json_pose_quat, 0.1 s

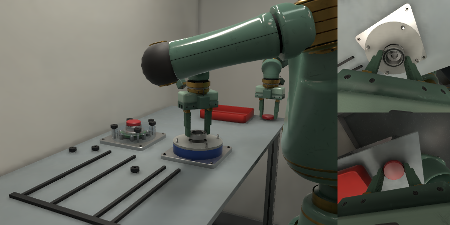R 290 -468 841, 0 0 -100, -100 9 0, 49. L 393 51 894, 0 0 -100, -66 -75 0, 53. Base. Camera 5 981 1195, 45 -86 -24, -89 -46 0
{"right": {"position": [0.290, -0.468, 0.841], "rotation": [0.000, 0.675, -0.738, 0.000], "gripper": 0.049}, "left": {"position": [0.393, 0.051, 0.894], "rotation": [0.002, 0.935, -0.354, -0.002], "gripper": 0.053}, "base": [0.000, 0.000, 0.000]}

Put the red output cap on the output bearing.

{"right": {"position": [0.290, -0.468, 0.840], "rotation": [0.000, 0.675, -0.738, -0.001], "gripper": 0.039}, "left": {"position": [0.392, 0.051, 0.891], "rotation": [0.002, 0.935, -0.355, -0.001], "gripper": 0.043}}
